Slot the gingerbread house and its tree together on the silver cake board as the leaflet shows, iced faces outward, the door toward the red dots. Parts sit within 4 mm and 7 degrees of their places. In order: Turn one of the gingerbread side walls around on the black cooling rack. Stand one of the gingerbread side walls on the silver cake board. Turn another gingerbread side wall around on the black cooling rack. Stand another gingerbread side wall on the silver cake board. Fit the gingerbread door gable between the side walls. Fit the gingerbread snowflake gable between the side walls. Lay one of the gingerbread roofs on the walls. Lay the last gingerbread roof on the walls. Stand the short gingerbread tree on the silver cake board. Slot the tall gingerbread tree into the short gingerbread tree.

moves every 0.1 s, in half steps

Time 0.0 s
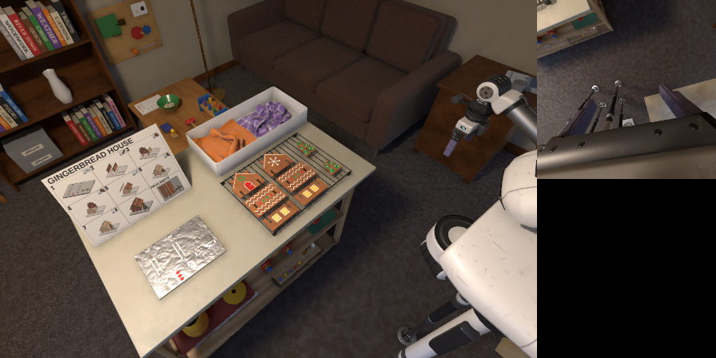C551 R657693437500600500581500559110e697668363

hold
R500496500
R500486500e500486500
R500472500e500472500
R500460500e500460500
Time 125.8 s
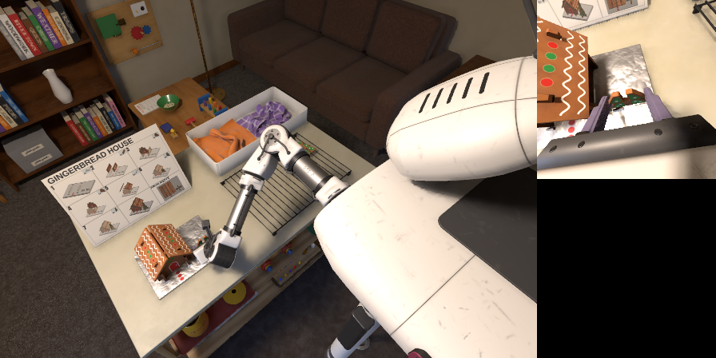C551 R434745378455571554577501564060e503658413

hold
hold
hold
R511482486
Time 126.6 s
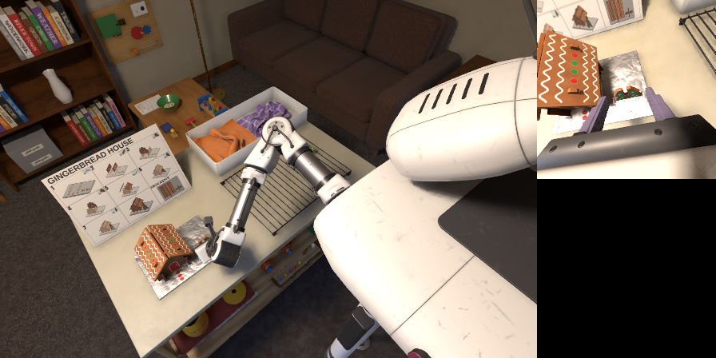C551 R440730374456571555578501562064e505651413

R542436524496530497500e526468512
R545452539496538495500e529480515
R548462546494540496503e533486518
R548468550494542496500e538490520
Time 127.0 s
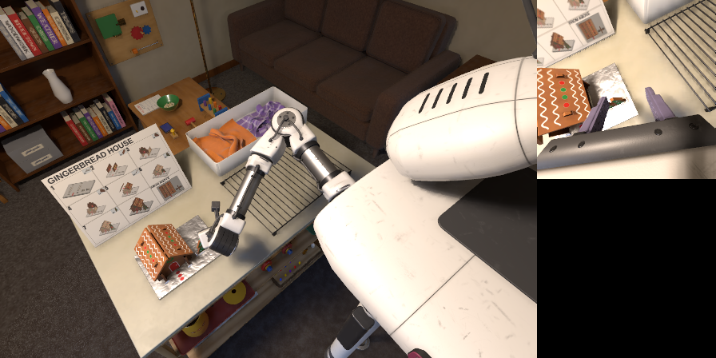C551 R450721381472574561592501540064e511646416

R548472555494542496500e541492521
R547474557495540498500e545492521
R545476558495540498500e546472514
R546480560495540498500e544458508
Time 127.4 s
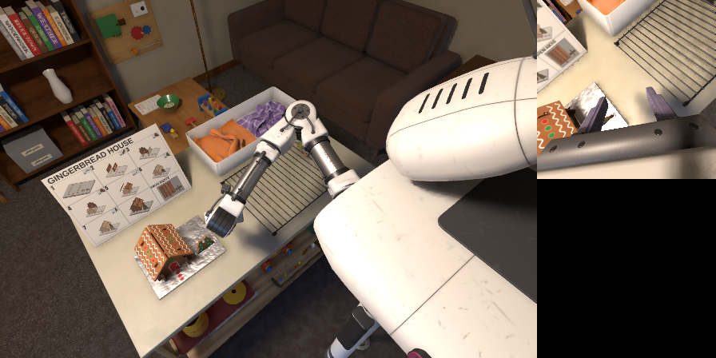C551 R458716391489577563599501517067e520643420

R546484560495540498500e546466509
R546488560494540501500e549484514
R543490559494540501500
R543490562494540501500
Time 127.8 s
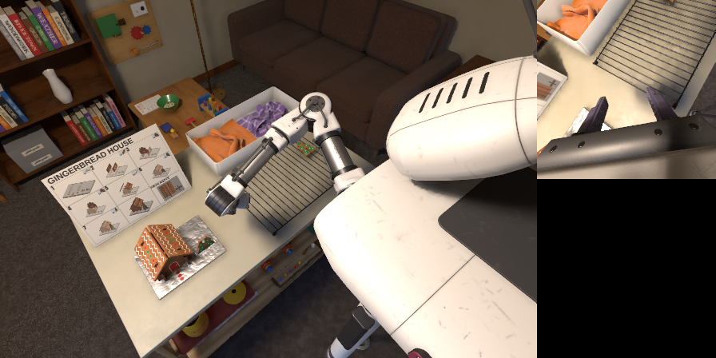C551 R468713404508580559599501485067e530639422

R543492564494540501500
R544494565496540500500e552500511
R544498565496540500500e548500508
R542500564495540503500e545504507
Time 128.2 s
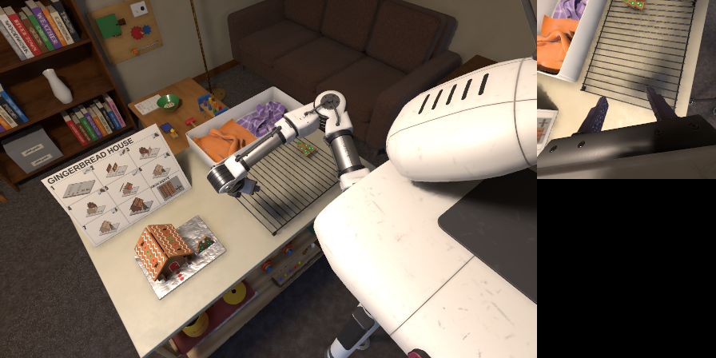C551 R477712417524582552591500458067e541640425

R541502563495540503500e545508510
R542504564495540503500e544508508
R542504566496540502500e543510506
R541504567497540504500e540510505
